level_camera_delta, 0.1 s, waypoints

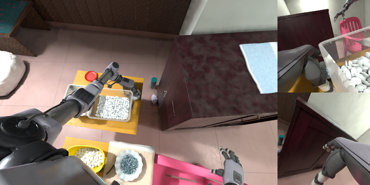R 380 685 -83, 9 97 22, 53 -24 82, 96, tips 15 -12 123, 26 105 124, 5 106 125, -16 106 122, -40 102 103. L -44 871 325, 29 86 -42, -93 35 9, 71, tips 15 13 123, 26 -103 125, 5 -43 74, -11 -40 66, -27 -38 60. Base. Head 38 69. Camera 906, 0 93 36, 100 0 0

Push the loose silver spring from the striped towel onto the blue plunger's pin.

R500500500500500500500 L491500500500501500499t500500500i500498499m500500500r500500500l500500500 B499500500 E498500
